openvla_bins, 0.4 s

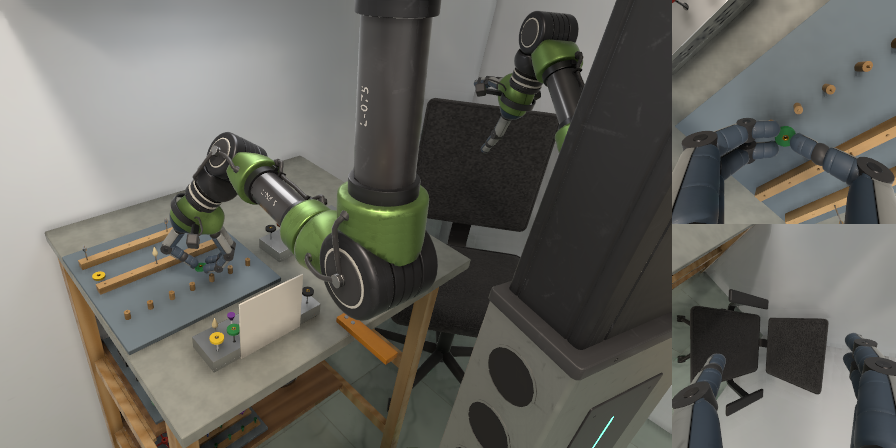R 327 -239 1072, -21 11 97, 0 -99 12, 126, tips 0 -75 146, 12 74 147, -12 74 147. L -247 81 899, -8 83 56, -100 -5 -8, 10, tips 0 14 128, 12 -12 130, -12 -12 131. Base. Camera 629, 9 -83 -55

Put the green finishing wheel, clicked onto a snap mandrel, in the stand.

128 128 128 128 128 128 255 128 128 128 128 128 128 128 128 128 88 78 159 126 152 145 0 128 127 127 128 128 128 128 128 127 128 128 128
